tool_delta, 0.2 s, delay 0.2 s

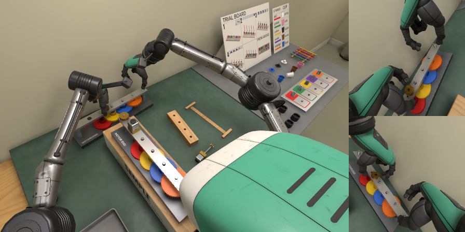R -109 490 586, 0 100 0, -91 0 41, 46, tips 15 16 124, 24 77 125, 7 77 125, -10 41 65, -22 39 59. L -211 526 488, 0 100 0, 27 0 -96, 45, tips 15 -17 124, 24 -77 125, 7 -76 125, -10 -41 66, -21 -39 59. Base. Camera 621, 6 75 66, 100 -8 0

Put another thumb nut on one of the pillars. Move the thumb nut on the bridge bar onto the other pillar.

R500500500500500500501t500500500i500500500m500500500r500500500l500500500 L488509468t500500500i500500500m500500500r500500499l500500500 B500500500
